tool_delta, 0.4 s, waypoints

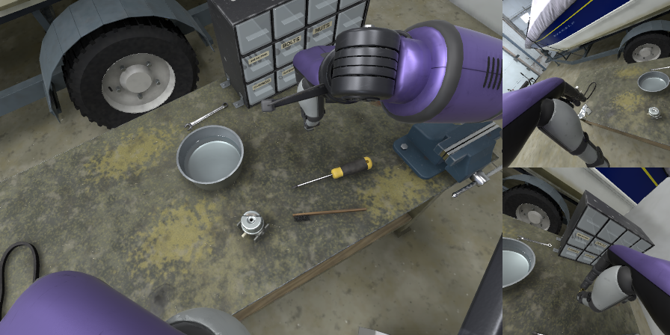R 68 631 475, -3 100 0, -9 0 100, 0, tips 27 64 217, 28 98 219, 11 77 124, -17 71 110, -37 69 99. L -98 326 -10, 0 100 0, 96 0 -29, 168, tips 26 18 216, 37 -182 218, 7 -183 219, -22 -184 213, -49 -181 180. Camera 771, -10 87 48, 99 11 0

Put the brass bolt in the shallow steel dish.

R367575500499496542500t500503499i500498499m500500500r500501500l500500500 L500500500500500500500
